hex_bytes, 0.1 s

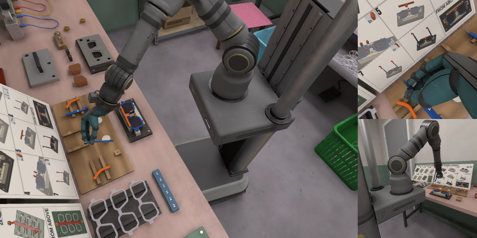R -217 644 351, 0 57 -82, -77 52 36, 4, tips 13 29 104, 20 46 105, 5 45 105. Base. Camera 1580, 7 82 57, 100 -9 0

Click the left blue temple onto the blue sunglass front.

7E97C87C18A088D79AFF3800800800800800800800800800800800800
